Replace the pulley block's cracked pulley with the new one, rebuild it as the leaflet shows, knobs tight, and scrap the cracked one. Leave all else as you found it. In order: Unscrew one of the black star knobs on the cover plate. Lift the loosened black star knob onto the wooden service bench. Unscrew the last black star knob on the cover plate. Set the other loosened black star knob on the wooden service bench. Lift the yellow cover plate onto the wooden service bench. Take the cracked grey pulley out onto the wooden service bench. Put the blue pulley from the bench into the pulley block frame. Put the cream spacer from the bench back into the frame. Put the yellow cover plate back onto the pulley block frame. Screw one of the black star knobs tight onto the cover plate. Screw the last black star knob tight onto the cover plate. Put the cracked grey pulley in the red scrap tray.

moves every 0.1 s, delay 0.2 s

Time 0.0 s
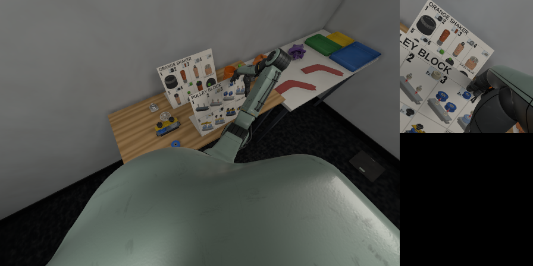C563 R561645397500600499452501588115t519487648i527625649m505626650r484626645e540629310 E472563

hold
E510492
E534472
E563448
E582432
E580434
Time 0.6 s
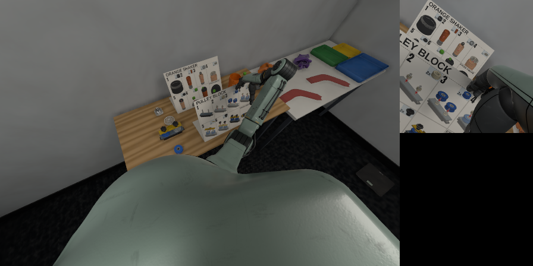C557 R580646388500600499463501593115t519487648i527625649m505626650r484626645e549631304 E479557

E557453
hold
hold
hold
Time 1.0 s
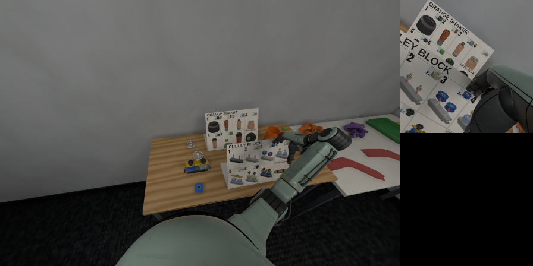C544 R621651358500600499490501600115t519487648i527625649m505626650r484626645e567635286 E495544

hold
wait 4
Ri501500500m501500500r500482501
Ri503500500m502500500r500449490
Rm503500500r502427457
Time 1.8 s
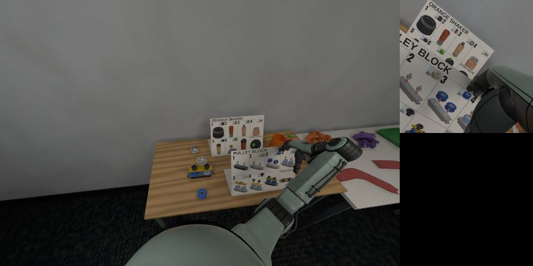C543 R622651356500600499491501600115t519487648i527625649m505626650r484625646e568636285 E495543

Rr503446438
Rr502478449
hold
hold
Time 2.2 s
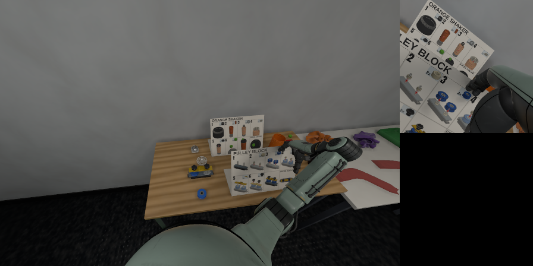C543 R622651356500600499492501600115t519487647i530625649m508626650r486548587e568636285 E495543

Rr500500498
R500497500e500497500
R500490500e500491500
R500483500e500484500
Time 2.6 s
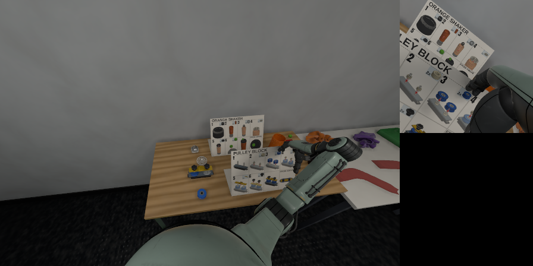C543 R622651356500600499491501600115t519487647i530625649m508626650r486549580e568635285 E495543

R499477500e501479501
R499475500e501478501
R500477500e501479501
R500481500e500481500
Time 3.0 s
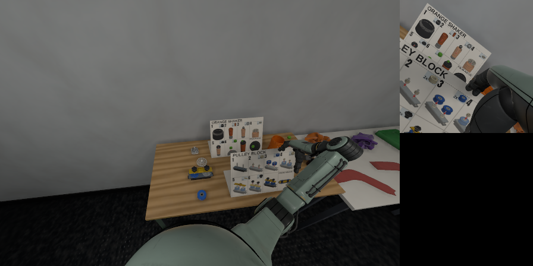C543 R622649356500600499491501600115t519487647i530625649m508626650r486549580e569635286 E495543

R500482500e499481499
R500480500e500479500
R500479499e500479500
R500480499e500480500
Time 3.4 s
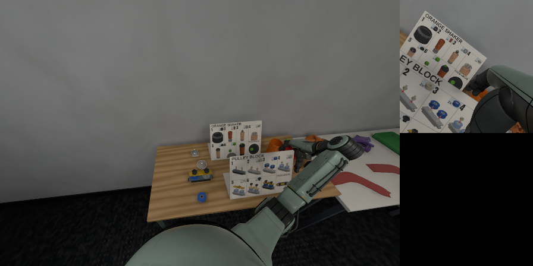C543 R622649356500600499491501600115t519487647i530625649m508626650r486549580e569634285 E495543

R499481500e500481500
R499484500e499482500
R500490500e498486499
hold
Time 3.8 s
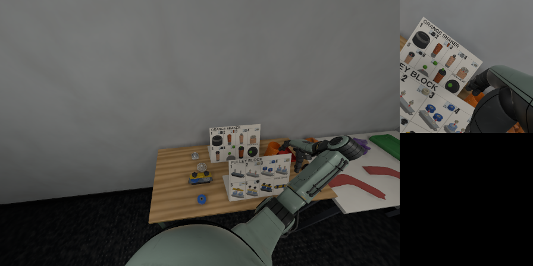C543 R622649356500600499491501600115t519487647i530625649m508626650r486549580e569634285 E495543

R500500500
hold
hold
hold
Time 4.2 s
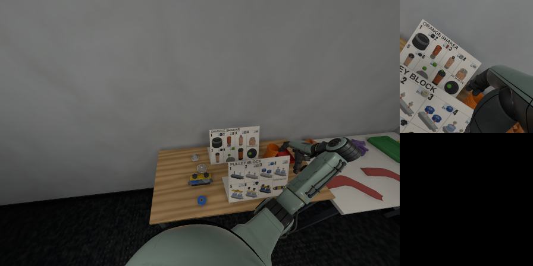C543 R622651356500600499491501600115t519487647i530625649m508626650r486549580e568636285 E495543

R487504498500503500500t500503501i500494501m500497500
R474509495500505500500t500507501i500491501m500493500
R462515494500508500500t500510501i501489500m500490500
R454517493500510500500t500510500i501490500m500489500
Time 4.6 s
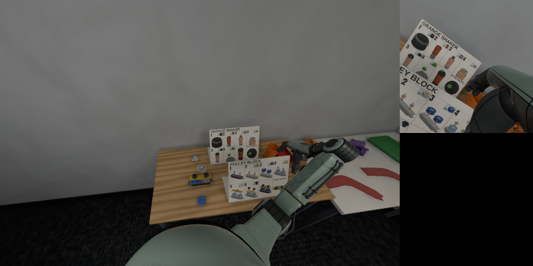C543 R615654355500600499497501600107t520492649i530617650m508621650r486549580e563641284 E495543

R451518494500510500500t500510500i500490500m500489500
R453518495499510500500t500510500i500490500m500490500
R453519497499510501500t500511500i500489500m500490500
R453520498500510501500t500511500i500489500m500489500
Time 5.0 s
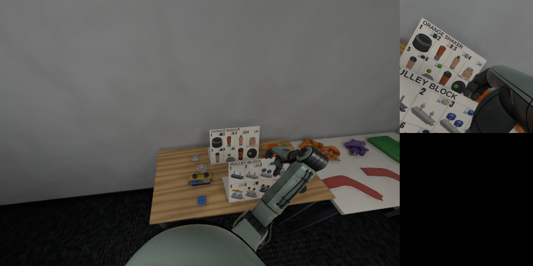C543 R594662352500600499513501599081t520505649i531604650m508607650r486549580e546655278 E495543

R453521500500510501500t500511500i500489500m500489500
R453521501500511501500t500510500i500495500m500489500
R452521503500511500500t500503500i500496500m500495500
R453520504500510500500t500502500m500496500
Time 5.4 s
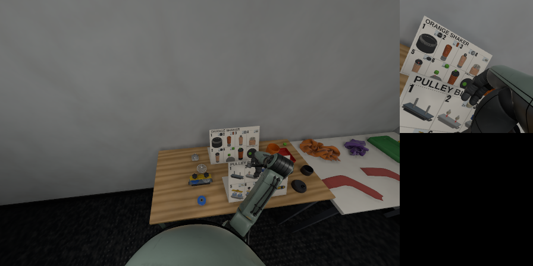C543 R576670352499600500528501596057t520517649i531593650m508594650r486549580e528665270 E495543

R453520505499510500500t500503500
R454520505500510500500t500505499i500497499m500497499r500500499
R454520507500510500500t500501500i500500499m500499500r501500500
R454519508500511501500t500501500i500499500
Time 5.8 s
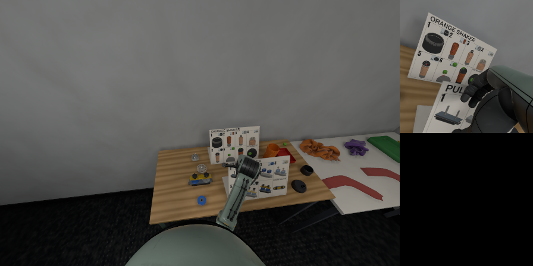C543 R555679354500600499543501590050t520521649i531590650m508590650r486549580e514669262 E495543

R454519510500511501500i500501500m500501500
R455520511500510500500i500501501m500501500
R455519513500510500500
R455518515500510501500
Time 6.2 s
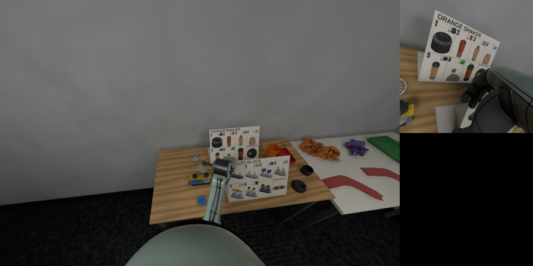C543 R535687358500600499557501582049t520522649i531590650m508590650r487549580e507671257 E495543

R455518516501510501500
R454519516500510500500
R455518517500510500500
R457517518500510501500
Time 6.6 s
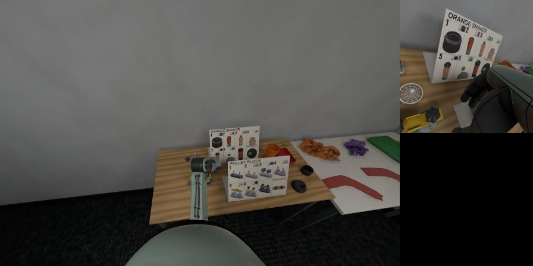C543 R515696365500600499570501572050t520522649i531591650m508591650r487549580e502670260 E495543

R465515516500508501500
R476511512500506501500
R488510507
R497509503
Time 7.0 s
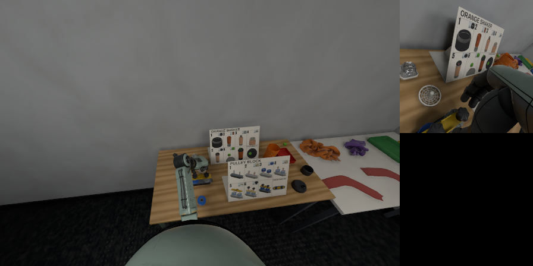C543 R500702372500600499578501562050t520522649i531591650m508591650r487549580e498668268 E495543

hold
hold
R500500500
hold
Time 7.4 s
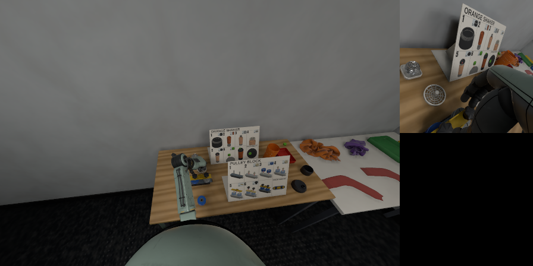C543 R499705373499600499579501562050t520522649i531591650m508591650r487549580e497668269 E495543

R499502499
R495509496
R490517493
R489524493
R492527495t500502500i500498500m500499500
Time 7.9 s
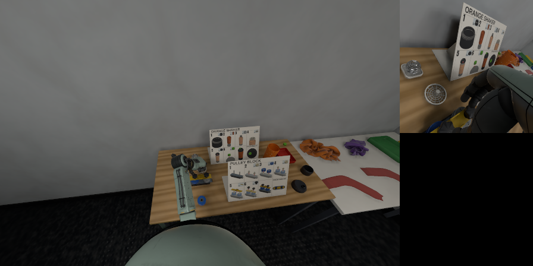C543 R496709371499600499579501562050t520522649i531591650m508591650r487549580e497668267 E495543

R496524498t500503500
R499517500501500500500t500508499i500495499m500496499r499500498
R501508500t500501500i500499500m500499500r499500500
R500502500t500498500
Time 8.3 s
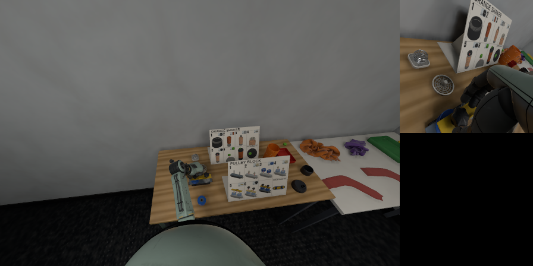C543 R494719370499600500579501562044t520525648i531588650m508589649r487549579e497669265 E495543

Rr500500501
R500500500t500501500i500498499m500499500
Rt500505500i500494499m500495500
Rt500509500i500491500m500492500
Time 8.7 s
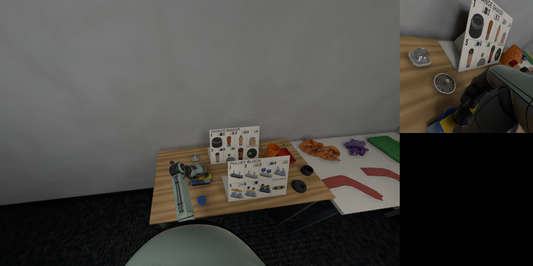C543 R494720370499600500579500562045t520524648i531588650m508589650r486549580e497669265 E495543

Rt500511500i500490500m500490500
Rt500499500i500494500
Rt501508498i499500499m500499499r500500499
Rt502523493i498493497m500494496r500500496
